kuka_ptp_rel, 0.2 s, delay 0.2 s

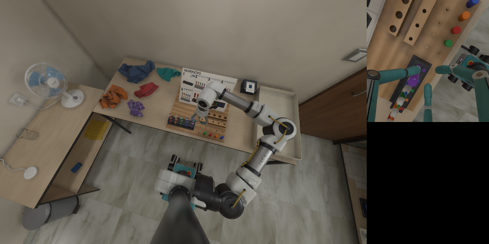R joints 109 27 -92 103 -78 91 75, 458 5 189, 1 1 -100, -100 -2 -1, 32, tips 0 -23 199, 20 11 199, -19 11 199. Torso joints 280. Base. Camera 115 13 999, 34 11 -93, 29 -96 0

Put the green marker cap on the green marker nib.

PTP_REL {A1 -3.07, A2 2.91, A3 -2.30, A4 3.16, A5 -4.19, A6 -2.83, A7 0.54}
GRIP(32.6)
